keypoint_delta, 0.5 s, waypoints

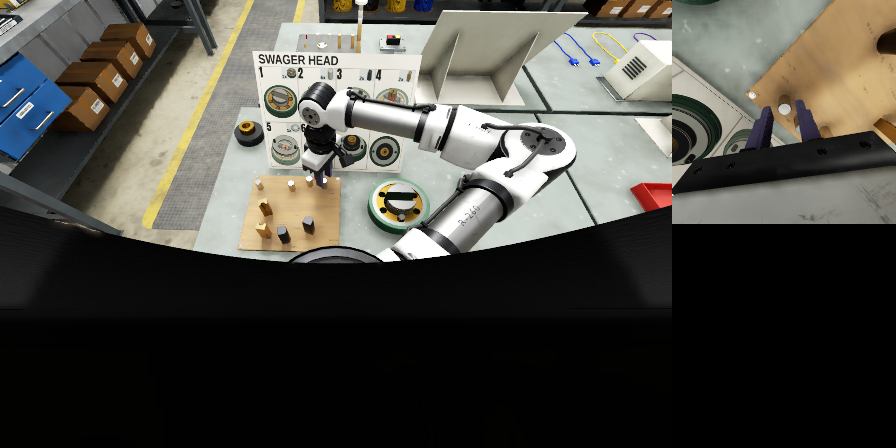R -34 514 411, 0 100 0, -53 0 -85, 32. Base. Head 0 63. Camera 559, 0 89 45, 100 0 0

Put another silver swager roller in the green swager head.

R500512500496499497502499505 B500500500
